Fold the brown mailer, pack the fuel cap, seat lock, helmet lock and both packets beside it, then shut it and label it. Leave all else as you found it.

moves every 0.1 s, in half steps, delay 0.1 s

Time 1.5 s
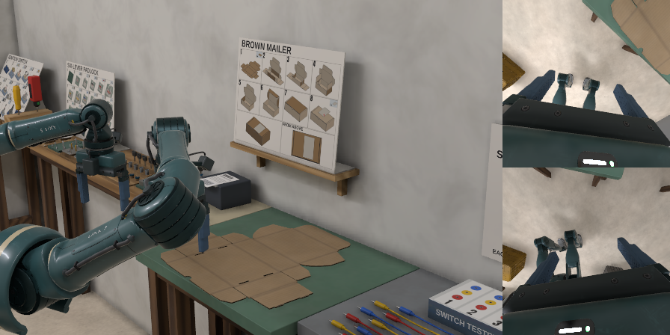C517 R462635571500600500587500451110e470590497 L411643648500600500587500451110e339607647

hold
R500496500 L500496500
R500484500e500484500 L500484500e500484500
R500470500e500468500 L500470500e500468500
R500458500e500458500 L500458500e500458500
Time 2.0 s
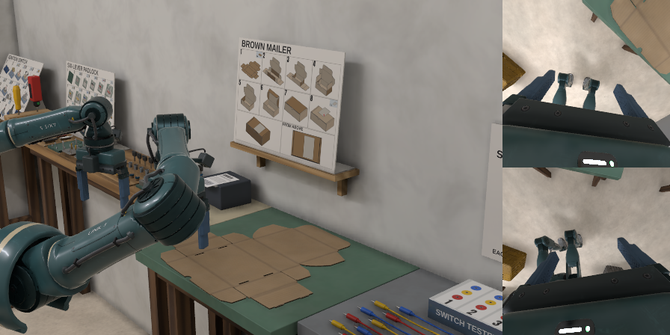C517 R462631571500600500587500451110e470587497 L411639648500600500587500451110e339603647

R500450500e497454501 L500450500e501454498
R500450500e497456501 L500448500e501454498
R500456500e500460500 L500456500e501460498
R500462500e500462500 L500462500e500462500
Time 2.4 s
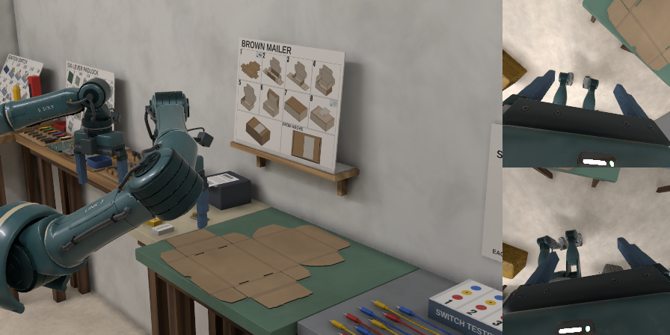C517 R462621571500600500587500451110e469577497 L411628648500600500587500451110e339593647

R500464500e500462500 L500464500e500462500
R500462500e500462500 L500462500e500462500
R500462500e500462500 L500462500e500462500
R500464500e500462500 L500464500e500462500
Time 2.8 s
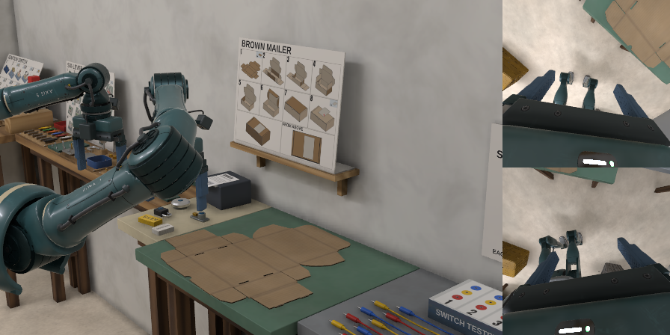C517 R462612571500600500587500451110e469569497 L411620648500600500587500451110e339585647

R500464500e500462500 L500464500e499462502
R500466500e503462499 L500466500e499464502
R500476500e504470500 L500476500e498470504
hold
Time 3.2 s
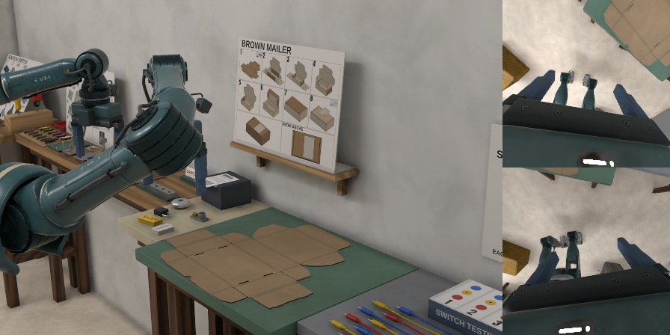C517 R462605571500600500587500451110e470561497 L411613648500600500587500451110e339577647

hold
hold
L500498500
hold
B501500499
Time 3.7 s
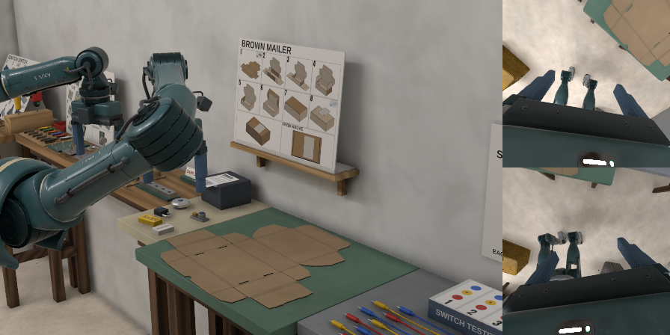C517 R462605571500600500587500451110e470561497 L411613648500600500587500451110e339577647

B508500492
B521500479
B535499465
B547499454
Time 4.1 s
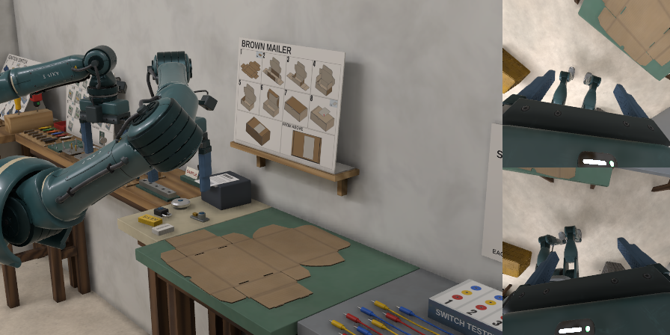C517 R468605572500600500584500446110e471561497 L421613651500600500584500446110e349577655

B555498446
B559498441
B560497440
B558497442
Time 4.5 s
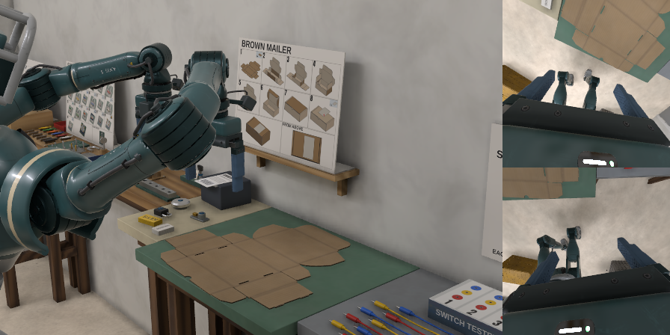C517 R486605572500600500574500432110e476561498 L454613659500600500573500432110e383577675

B552498447
B543499456
B531499468
B518499482
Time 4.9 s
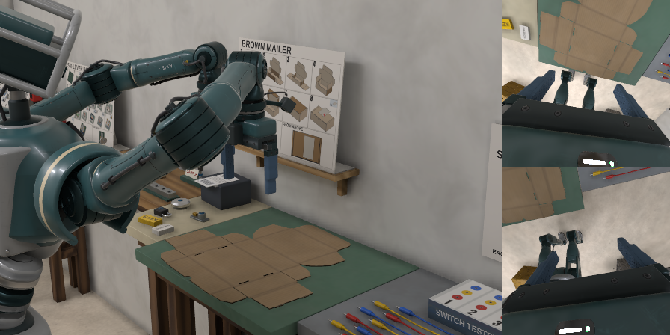C517 R500606571500600500564500423110e479561498 L480613661500600500563500423110e412577686

hold
hold
hold
hold
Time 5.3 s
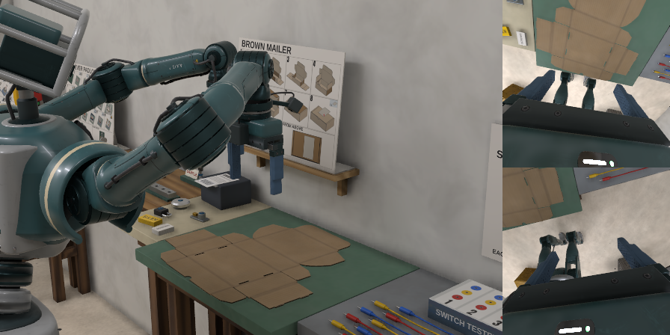C517 R500605570500600500563500422110e480561498 L481613660500600500563500422110e414577687

hold
hold
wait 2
L502502496498498499500
L501504492494496499500
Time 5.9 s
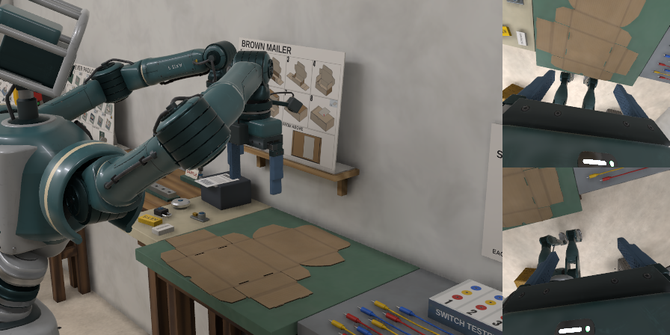C517 R500605570500600500563500422110e480561498 L482613660500600500563500422110e414577687

L503506484490494498500e497500503
L504506476484492497500e493500506
L503506469479488497500e492500508
L504508460475484498500e491504509
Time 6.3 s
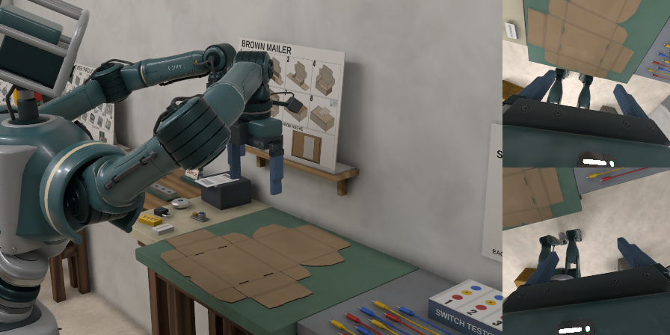C517 R500605570500600500563500422110e480561498 L482614657502600492566493425110e413577687

L505506454470480498500e491506511
L507504449463474499500e491504511
L508498442458470501500e487508514
L507492440454466506500e487508514
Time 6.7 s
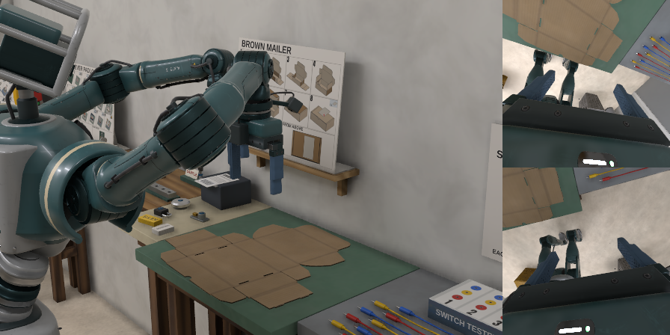C517 R500605570500600500563500422110e480561498 L483616647506595471577477440110e411578690

L508484438448460510500e484508517
L512474438443456514500e485506515
L514466443439452519500e481508518
L520458450434446526500e480510520
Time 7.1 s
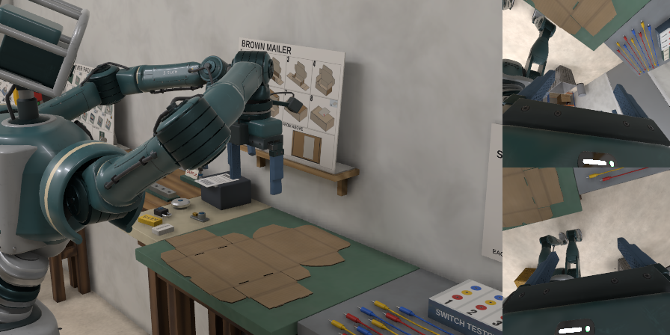C517 R500605570500600500563500422110e480561498 L486611632514575436593467483110e407580694

L526452461430442535500e479510519
L534448478427440542500e479512519
L541448496423438547500e476512520
L547454517419436554500e476512520
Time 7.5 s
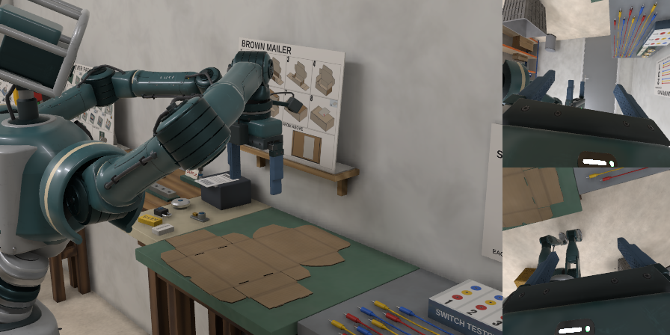C517 R500605570500600500563500422110e480561498 L492600624533541415593500536110e403582698

L553464539417434559500e473516521
L557478560414434565500e474514519
L555500579412432570500e472512518
L550524594411432572500e472514518
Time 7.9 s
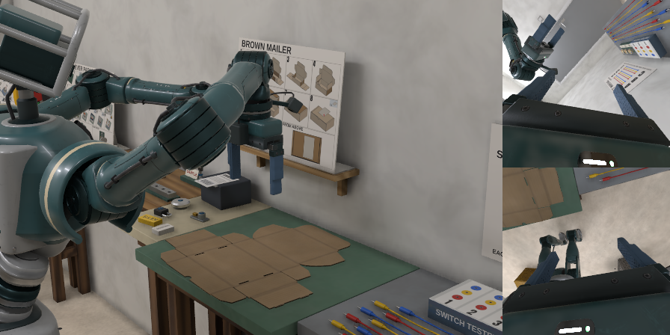C517 R500605570500600500563500422110e480561498 L504594634564511424551568552110e397584702

L540552607410430574500
L526580614411430579500
L506606614411428579500
L482624606413426578500
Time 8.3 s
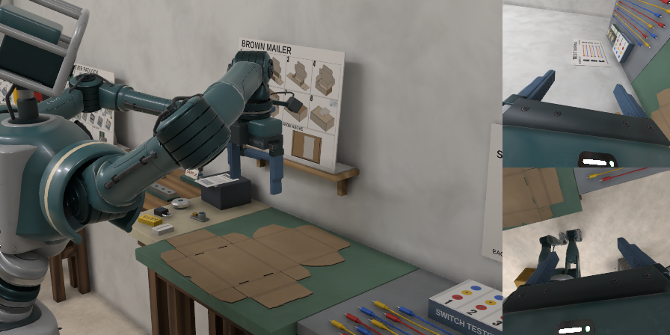C517 R500605570500600500563500422110e480561498 L511608658590516458482598500110e391587705

L457638597418426577500e470508513
L441626588428426573500e474504510
L428610573439428569500
L423584566448430562500
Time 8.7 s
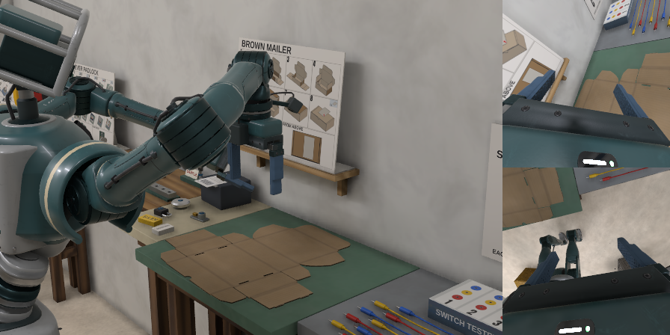C517 R500605570500600500563500422110e480561498 L501636679585553490457557430110e385589708

L423554566456432550500e474506508
L424536563462436542500e471518511
L422530553467440540500e469518510
L420524543470444537500e473512508
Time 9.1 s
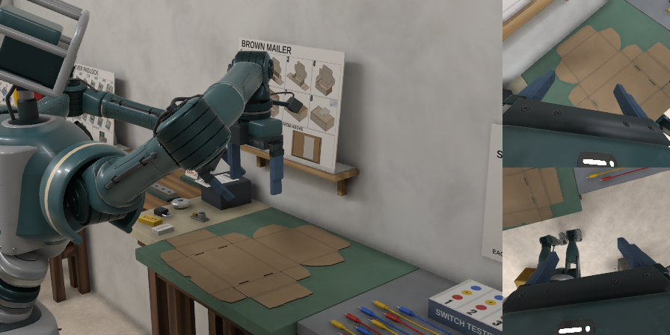C517 R500605570500600500563500422110e480561498 L484648692560580504487516402110e379592710

L418518532473448536500e475514507
L421512524474452534500e478512506
L425510517477458532500e481512505
L429504512481462529500e479508504
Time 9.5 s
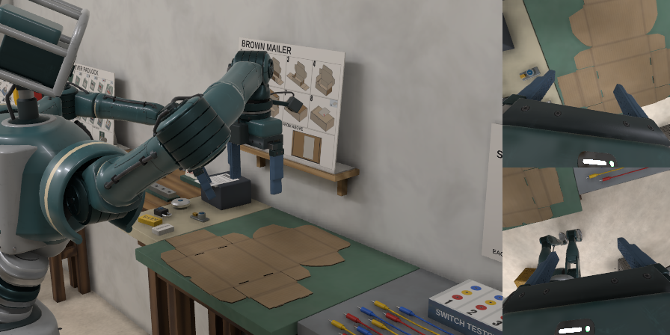C517 R500605570500600500563500422110e480561498 L466652699534594504524496403110e373595712

L435500508483468528500e486508502
L443498505487472525500e486510502
L451496502488476521500e488504501
L458496501492482518500e488504501
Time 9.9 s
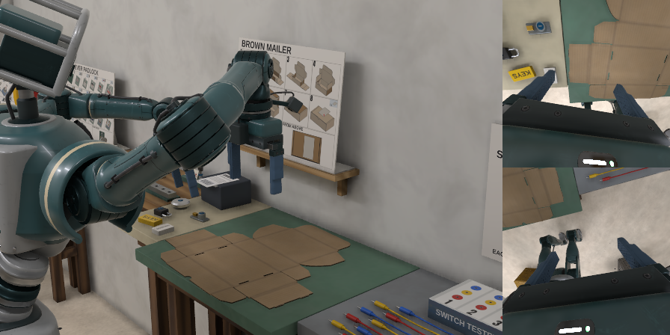C517 R500605570500600500563500422110e480561498 L452653700514599499547492412110e369596712

L467496501494486515500
L476498500495490511500
L484498502497494507500
L491498500498496504500
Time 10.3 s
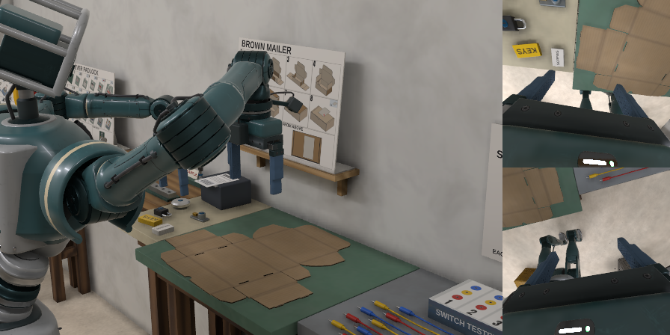C517 R500605570500600500563500422110e480561498 L445652700505600495556493418110e367596712

hold
hold
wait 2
R498502504504502502500
R494504508508508506500
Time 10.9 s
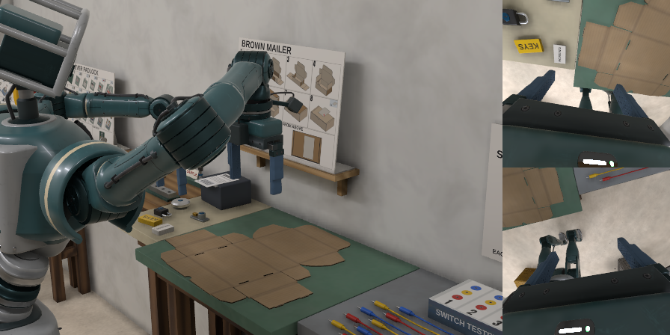C517 R500605570500600500563500422110e480561498 L444652700504600494558493419110e367596712

R489506515513514510500
R484506521520520515500e497514488
R481504529525526522500e497518483
R478500536530532526500e499526482
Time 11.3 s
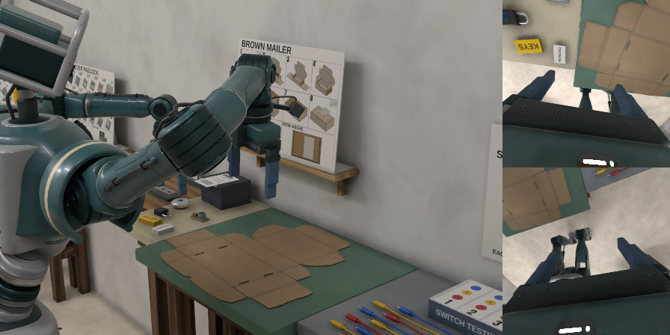C517 R498607574491599513552516416110e480564496 L444652700504600494558493419110e367596712

R476496544533540534500e500530480
R475490552538544543500e501538478
R474478559541548551500e503546477
R477464562541552562500e505552478
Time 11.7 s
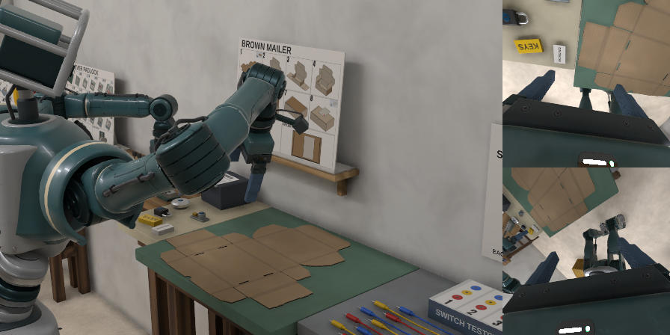C517 R492605584473586544516548414110e480572491 L444652700504600494558493419110e367596712

R485450563540556572500e507556484
R494438563539556585500e507562484
R506428560537554595500e511566490
R522422554534550607500e515570496
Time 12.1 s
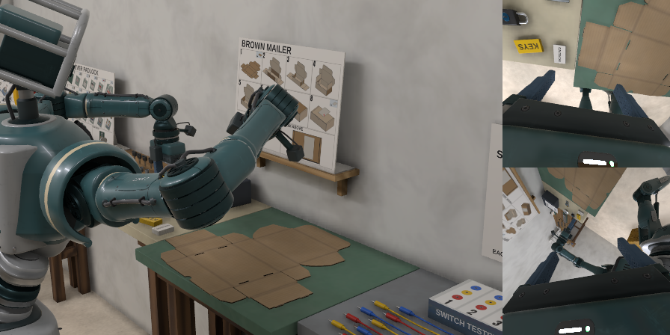C517 R490593598460546579449560439110e482585488 L444652700504600494558493419110e367597712

R539420546533544619500e517574501
R555424539528536630500
R569438537524528638500e525576518
R580460537521520645500e525570527
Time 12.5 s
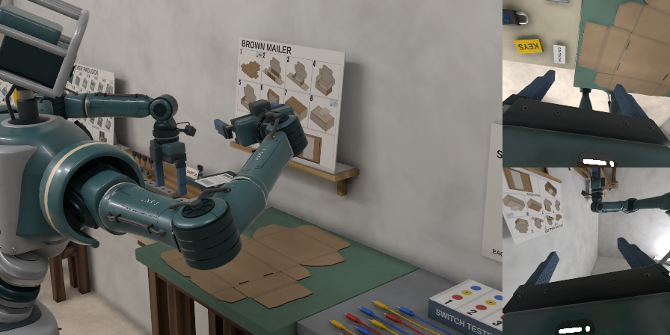C517 R499576608471492595405495471110e486601489 L444652700504600494558493419110e367596712

R584484542516510651500e528566534
R580514551510500655500e531564544
R569544561506492656500e532558551
R551572573500488653500
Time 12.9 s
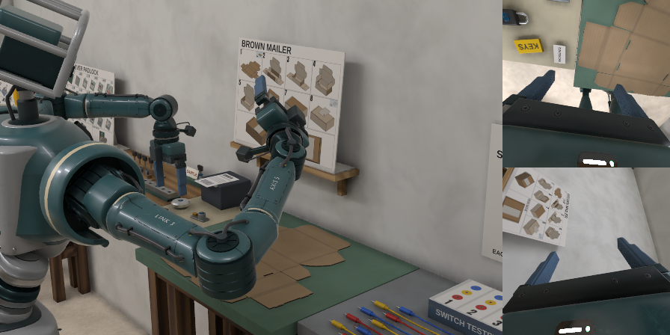C517 R517575618504466594464412470110e492614498 L444652700504600495558493419110e367596712

R534594581491490649500
R525610577481498638500e530520557
R520622564471504625500e528498550
R509626548465510614500e527488547
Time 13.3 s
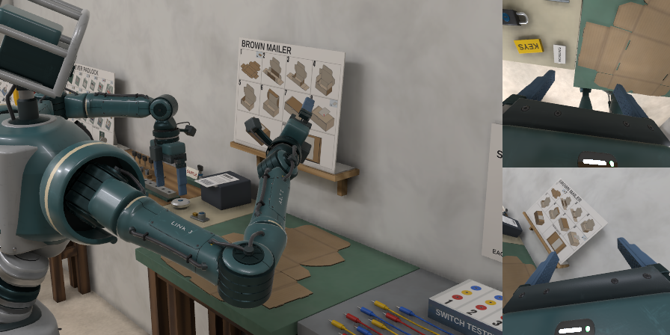C517 R524597634525493596563426478110e499620511 L444652700504600495558493419110e367596712

R492628534458514604500e526482544
R481624518453520595500e525474542
R473616501451524586500e523468541
R470604484450528574500e520470539
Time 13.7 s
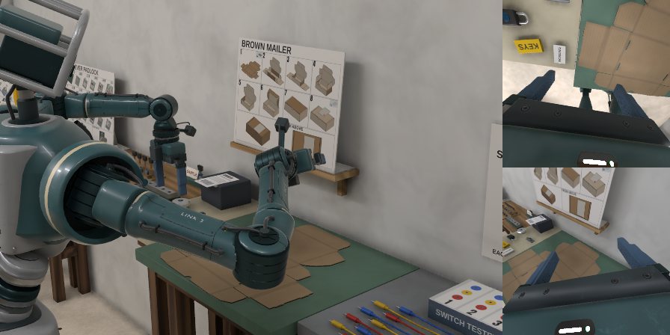C517 R523621641524537590596479482110e503616518 L444652700504600495558493419110e367596712

R465592469449530565500e517466536
R466578459449532556500e515462531
R467564451449532547500e512468532
R470550445450532539500e510466526
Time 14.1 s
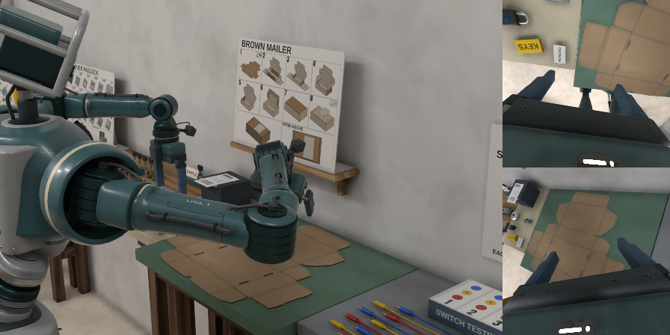C517 R515644633511580559588520457110e508608527 L444652700504600495558493418110e367596712

R473536442453530532500e508464521
R479524445456528524500e506470520
R483516449461526518500e505474518
R485510454468522514500e502476514 Le500498500
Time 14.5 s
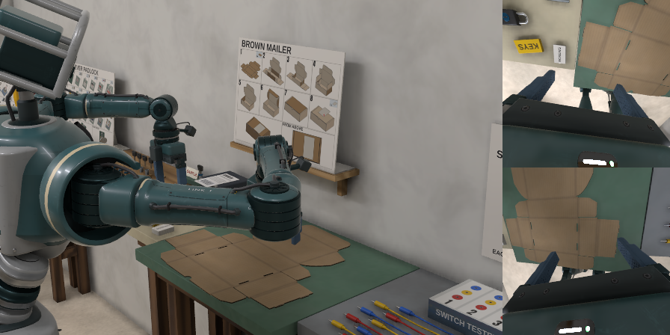C517 R510651623502595531573520434110e509602530 L444652700504600494558493419110e367597712

R489504460472518509500e501478512
R492500468477514507500e501482512
R493500477484512506500e500486509
R496500485490508502500e500490504
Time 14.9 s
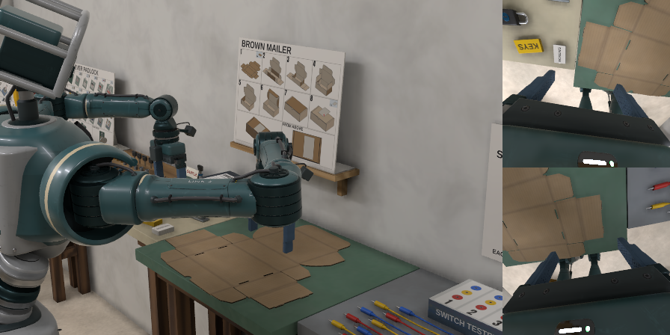C517 R507652614497599510561510421110e509597533 L444652700504600494558493419110e367597712

R501500494496502500500e500498504
hold
R500500500
hold
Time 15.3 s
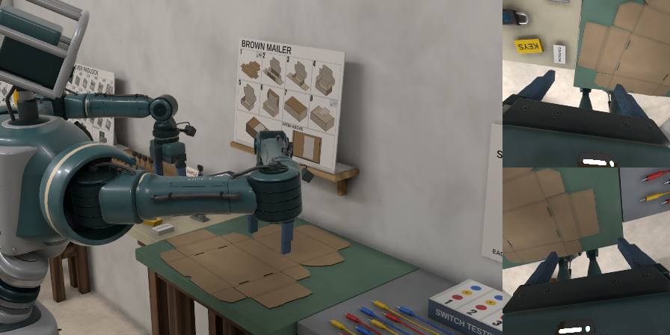C517 R507652612496600506558507419110e509596533 L444652700504600494558493419110e367597712

R500500500500500500484 L500500500500500500484
R508516506 L508516506
R519538513500500500469 L520540515500500500468
R527552518 L528554521
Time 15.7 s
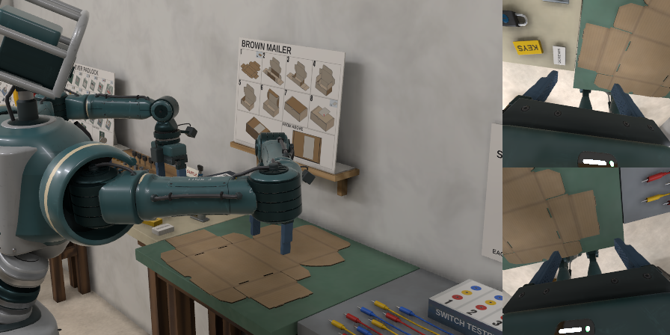C517 R508655613496600506558507419090e509598535 L446656702504600494558493419091e369599712

R529556519500500500477 L528556521500500500476
R525562518 L525564518
R520572513 L520574513
R514578508 L512578507
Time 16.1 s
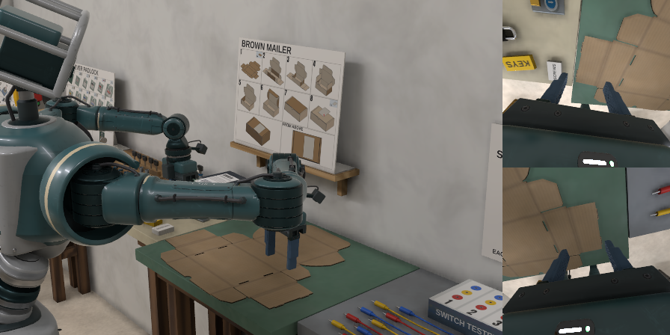C517 R514670617496600505558507419067e510604540 L452670705504600494558493419067e375605711

R505576502 L505574502e509528495
R500552500 L501548498e508512497
L501518498e503502499
L500502500e500502500
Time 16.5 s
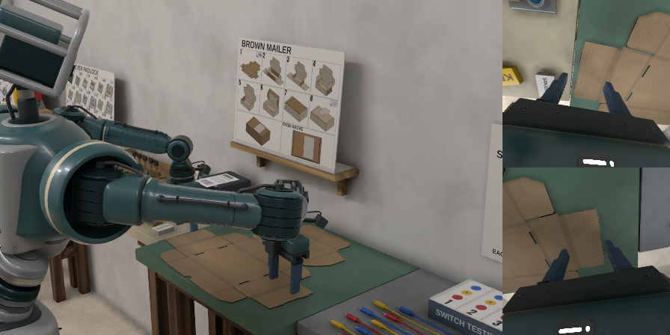C517 R515681617496600505558507419067e510609541 L452681706504600494558493419067e377609710

R500498500
hold
R501510498 L503508497
R502522496 L507522494500502500500
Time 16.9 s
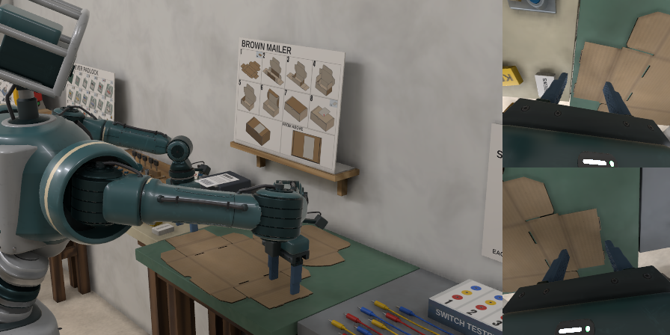C517 R515681617496600506558507419067e510609541 L453681705504600494558493419067e377609710

R502528495 L510530491
R502530496 L511530490
R500522500 L509520491
R497508507 L507508490
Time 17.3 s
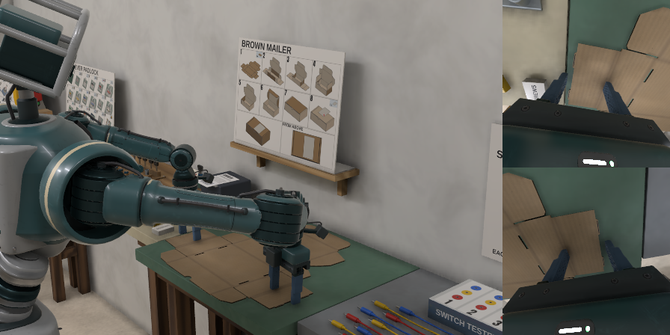C517 R515687616496600505558507419068e509611541 L454687704504600495557494418068e380612709

R493504512 L508504486
R488502517 L512502483
R489502515 L508502486
hold
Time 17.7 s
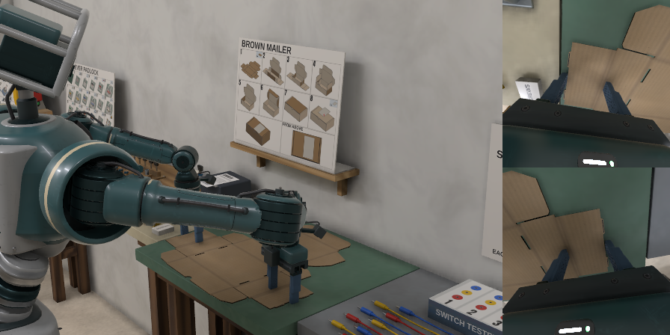C517 R514687618497600504558505418069e509612543 L456687702503600495557494418069e382612709

R495502507504500502500
R497502507
hold
R497494507 L505496493
R496486509 L507486494
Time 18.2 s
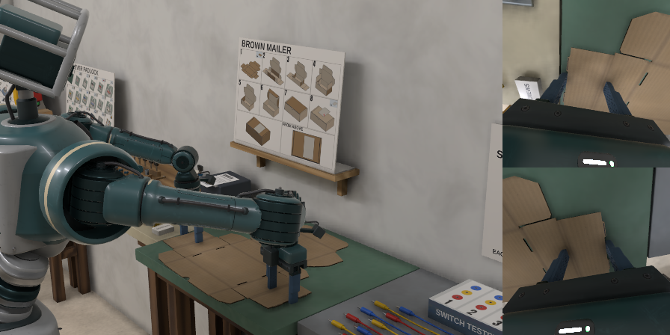C517 R514687618497600505557506418069e509611543 L456687702503600495557494418069e381612709

R497484507 L504484495
R499490502 L501490498
R501498498e501492494 L499496502
R503500497 L496498505
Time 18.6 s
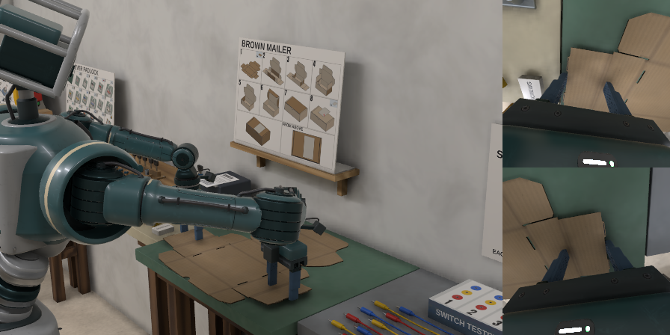C517 R514685618496600505557506418068e509611543 L456685702503600495557494418068e381611709

R504504495 L495504507
R502512496 L498510504
R497512503 L503510497
R491504511 L507506488
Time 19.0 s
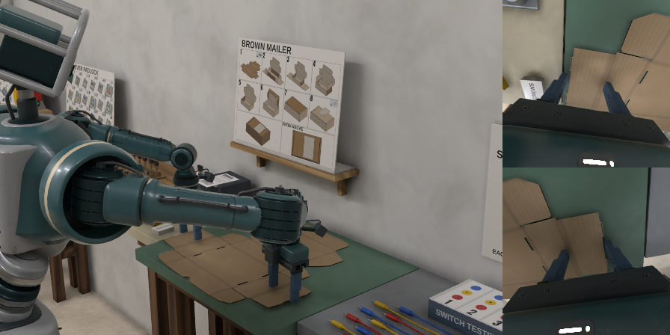C517 R514686617496600506557507418067e509611542 L455686703504600494557493418067e380612709

R490492513501500503500 L508494486498500499500
R490480513505500504500 L510482487495500496500
R488468517510500507500 L514472484491502491500
R487466520517500510500 L513468480483502488500
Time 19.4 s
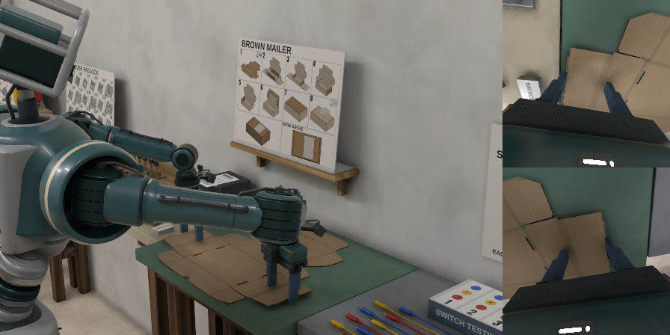C517 R514684618495600506557508418070e510610542 L456684702505600494557492418070e380611709

R485468524520500513500 L517466477480502485500
R484470526523498517482 L518470473477502483482
R485482524519498513500 L518482475481502487500
R488502517510500507471 L510500483490502493468e497500501
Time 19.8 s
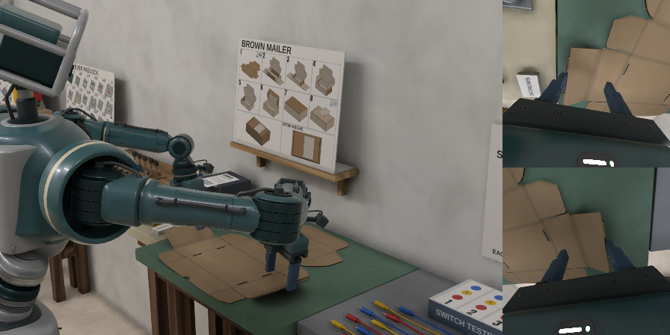C517 R512677621487597519556523420060e509610538 L458677699514597482556477420064e377611710

R495510507 L503508493
R497510503504500502475 L503508493496500498472
R497516503 L504510495
R496518505501498503479 L503512497498500499476
